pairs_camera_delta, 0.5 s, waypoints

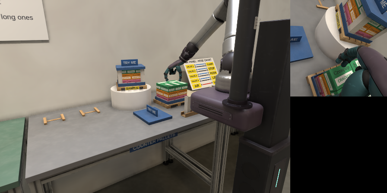R 189 -115 1216, 2 95 30, -95 -8 31, 70, tips 15 4 124, 24 90 126, 6 89 125, -10 41 66, -21 39 60. Base. Camera 1275, -3 -96 -29

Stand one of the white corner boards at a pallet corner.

position x=+37 y=+26 z=-83 rotation rx=-1.2 ry=-34.5 rz=-10.9 grip=+1 thumb thumb_x=+0 thumb_y=+0 thumb_z=+0 index index_x=+0 index_y=+1 index_z=+0 middle middle_x=+0 middle_y=+0 middle_z=+0 ring ring_x=+0 ring_y=+0 ring_z=+0 little little_x=+0 little_y=+0 little_z=+0 | base forward=+0 left=+0 turn_left=+0.0
